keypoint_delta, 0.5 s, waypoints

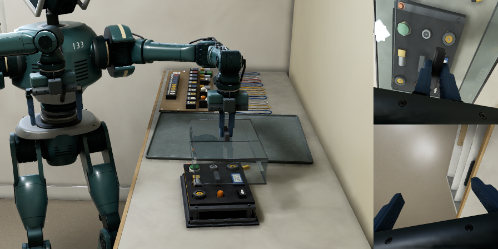R -343 503 1319, 0 100 0, 94 0 35, 110. L 114 584 1412, -1 100 1, 100 1 6, 14. Base. Camera 772, 0 37 93, 100 0 0

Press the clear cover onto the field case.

R500500500499500501499500501 L474505444486500497514500498 B500500500
